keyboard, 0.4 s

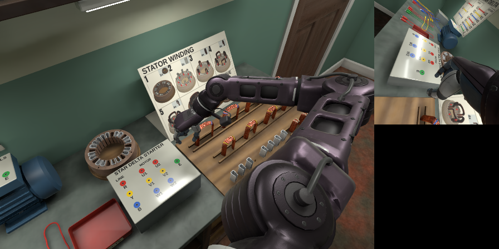R -23 521 407, -1 100 0, -98 -1 -20, 20, tips 12 17 104, 12 61 105, 6 36 62, -8 34 55, -18 33 50. Base. Camera 674, -3 74 67, 100 4 0

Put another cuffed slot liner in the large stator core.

> d75 f18 s25 q14 x6 thumb 0 3 0 index 1 -3 0
